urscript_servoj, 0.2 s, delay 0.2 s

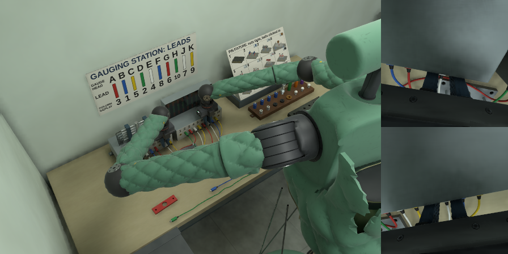R joints 70 1 -99 70 -106 74 -123, 763 237 49, -1 0 -100, 27 -96 0, 18. L joints 39 64 -60 98 -114 75 -133, 688 497 47, 0 0 -100, 27 -96 0, 18. Torso joints 931. Base. Camera -453 633 1332, 68 -17 -72, -29 -96 -5
servoj([1.2199, 0.0160, -1.7340, 1.2175, -1.8561, 1.2969, -2.1473]) # right
rq_move(214) # right
servoj([0.6726, 1.1144, -1.0522, 1.7154, -1.9864, 1.3148, -2.3152]) # left
rq_move(214) # left
set_torso([0.931])
set_base([0.000, 0.000, 0.0000])

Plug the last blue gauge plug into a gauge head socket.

servoj([1.2329, 0.0303, -1.7315, 1.2564, -1.8550, 1.3075, -2.1253]) # right
servoj([0.6738, 1.1342, -1.0469, 1.7470, -1.9795, 1.3240, -2.3030]) # left
